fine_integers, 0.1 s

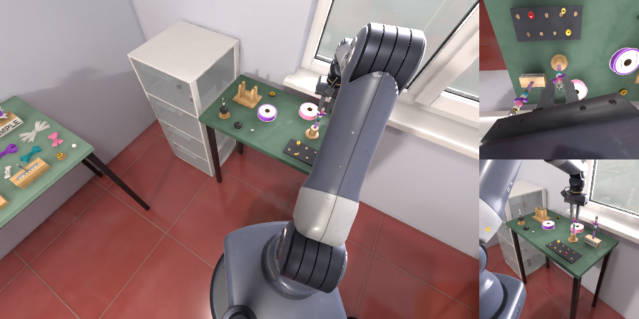R 574 -245 165, 0 0 -100, 40 92 0, 21. Base. Camera 11 145 755, 53 -6 -85, -11 -99 0
57364,-24536,16483,6390,30750,61,2082,0,0,0

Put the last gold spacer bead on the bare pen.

54916,-23203,17424,7251,30520,65,2082,-7,1,-1
